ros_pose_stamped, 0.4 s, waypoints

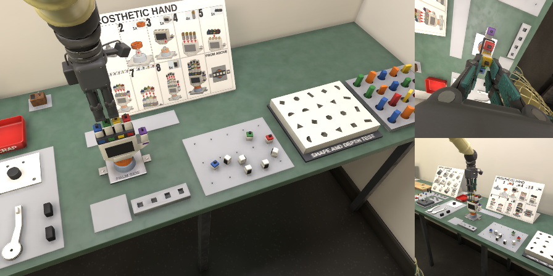R 693 -308 227, 0 0 -100, -95 -30 0, 18. Base. Camera 185 -496 751, 62 -5 -78, -6 -100 2
pose: {position: {x: 0.6930, y: -0.3081, z: 0.2274}, orientation: {x: 0.807, y: -0.591, z: -0.001, w: 0.002}}
gripper: {position: 0.0180}
base: {forward: 0.0000, left: 0.0000, turn_left: 0.000}

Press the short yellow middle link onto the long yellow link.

pose: {position: {x: 0.6925, y: -0.3084, z: 0.2219}, orientation: {x: 0.807, y: -0.591, z: 0.000, w: 0.002}}
gripper: {position: 0.0099}
base: {forward: 0.0001, left: 0.0000, turn_left: 0.000}
